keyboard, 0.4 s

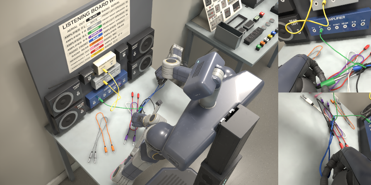R 182 1538 1283, -1 100 0, -70 0 -71, 0, tips 18 39 107, 19 51 108, 7 45 63, -11 43 56, -22 42 51. L 40 1447 939, 13 92 36, 94 0 -35, 1, tips 17 -35 106, 19 -56 108, 7 -45 63, -10 -43 56, -22 -42 51. Base. Camera 1571, 2 79 62, 100 -2 0

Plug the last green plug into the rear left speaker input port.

R> d6 r1 w2 L> x1
